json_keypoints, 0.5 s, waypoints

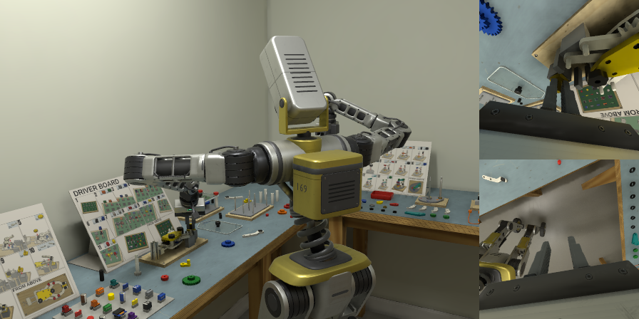R 353 -353 321, 0 0 -100, 38 -92 0, 33. L 505 182 72, 42 -18 -89, 38 93 -1, 9. Base. Camera -991 786 629, 86 -47 -19, -49 -87 -2
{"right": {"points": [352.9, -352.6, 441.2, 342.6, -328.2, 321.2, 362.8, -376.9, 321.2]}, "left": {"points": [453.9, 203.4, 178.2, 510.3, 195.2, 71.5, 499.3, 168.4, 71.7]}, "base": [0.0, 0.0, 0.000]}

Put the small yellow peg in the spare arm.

{"right": {"points": [352.8, -352.6, 441.2, 342.5, -328.1, 321.2, 362.7, -376.9, 321.2]}, "left": {"points": [454.5, 202.2, 176.2, 515.0, 205.7, 69.4, 495.2, 157.4, 69.3]}}
